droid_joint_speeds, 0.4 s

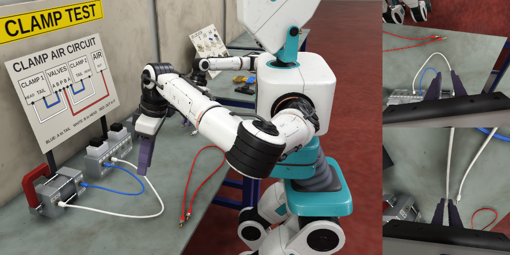R joints 46 72 -44 119 92 -72 -25, 430 -239 45, 21 44 -87, -91 43 0, 13. L joints 132 67 -110 114 102 -91 45, 438 320 192, 24 0 -97, 1 100 0, 30. Torso joints 270. Base. Camera 177 1015 677, 16 -87 -46, -99 -16 -4

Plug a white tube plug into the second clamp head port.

[0.46, -0.13, -0.05, 0.26, -0.30, -0.36, 1.30, 1.00, 0.00, 0.00, 0.00, 0.00, 0.00, 0.00, 0.00, 0.77, -0.001, 0.000, 0.000, 0.000]
